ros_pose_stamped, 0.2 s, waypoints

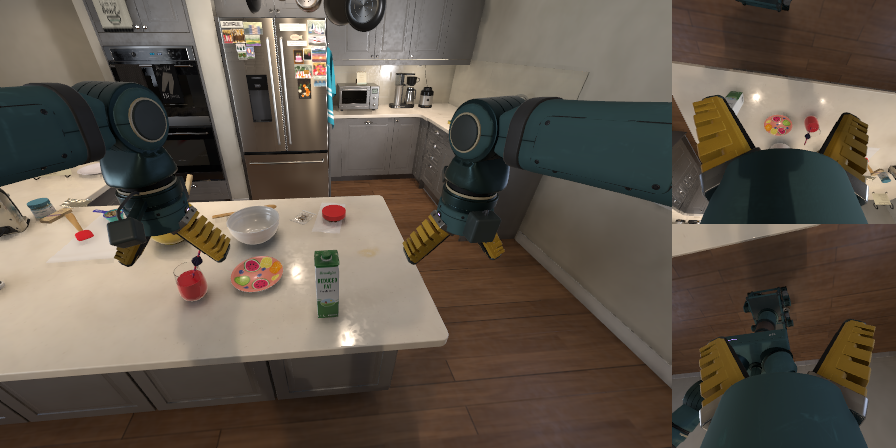R 412 -214 448, 1 0 -100, 0 -100 0, 87. L 422 196 466, 0 0 -100, 2 100 0, 87. Camera 98 -7 729, 83 -7 -55, -8 -100 0
right_pose: {position: {x: 0.4124, y: -0.2142, z: 0.4482}, orientation: {x: 1.000, y: -0.001, z: 0.005, w: 0.000}}
right_gripper: {position: 0.0870}
left_pose: {position: {x: 0.4220, y: 0.1965, z: 0.4659}, orientation: {x: -0.008, y: -1.000, z: 0.000, w: 0.000}}
left_gripper: {position: 0.0870}

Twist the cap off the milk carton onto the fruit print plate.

right_pose: {position: {x: 0.4191, y: -0.2057, z: 0.4302}, orientation: {x: 0.999, y: -0.001, z: 0.036, w: -0.001}}
left_pose: {position: {x: 0.4324, y: 0.1896, z: 0.4629}, orientation: {x: -0.043, y: -0.999, z: 0.000, w: 0.000}}
left_gripper: {position: 0.0519}
